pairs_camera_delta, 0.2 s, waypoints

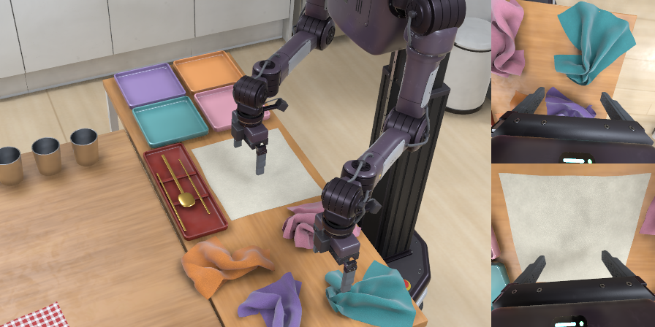R 8 -19 1936, -2 74 67, 48 60 -64, 110. L 185 222 1601, -2 74 67, 42 62 -67, 110. Base. Camera 1339, 3 -74 -67

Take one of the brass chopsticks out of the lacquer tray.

R: position x=-11 y=+4 z=-5 rotation rx=+0.3 ry=-5.6 rz=-5.0 grip=-18 | L: position x=+0 y=+0 z=+0 rotation rx=+0.0 ry=+0.0 rz=+0.0 | base forward=+0 left=+0 turn_left=+0.0
